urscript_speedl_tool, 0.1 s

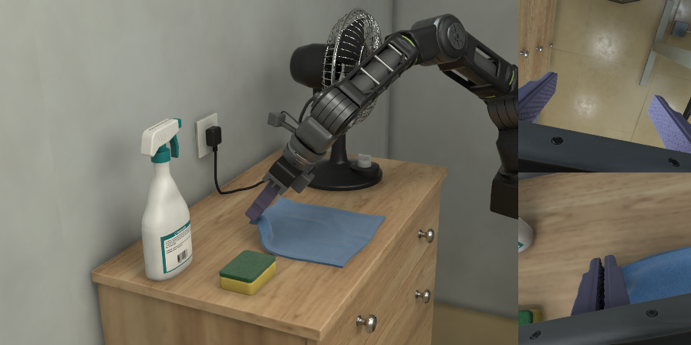R -25 524 1219, -56 80 23, 38 0 92, 4. L 524 442 1017, 0 100 0, 88 0 -47, 110. Camera 584, -1 34 94, 100 3 0

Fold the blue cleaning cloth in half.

speedl(in_tool([-0.125, -0.034, -0.131, 0.02, 0.27, -0.01]), a=5) # right
rq_move(255) # right
speedl(in_tool([0.000, 0.000, 0.000, 0.00, 0.00, 0.00]), a=5) # left
rq_move(0) # left
